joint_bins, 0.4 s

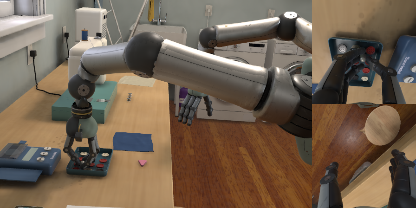R joints 111 13 -117 76 -74 25 61, 613 -96 75, 0 0 -100, 0 100 0, 126, tips 0 -75 145, 23 74 147, 0 74 147, -23 74 147. L joints 110 39 -131 65 -70 26 -18, 635 413 26, 1 -2 -100, 69 73 -1, 11, tips 0 13 145, 23 -6 146, 0 -16 146, -23 -4 146. Torso joints 572. Camera -251 1005 556, 67 -68 -30, -69 -72 7

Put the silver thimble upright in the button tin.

128 128 128 128 128 128 128 255 128 128 128 128 128 128 128 128 128 128 128 128 128 128 128 128 128 128 128 27 128 131 128 128 128 128 128 124 129 128 127 128 128
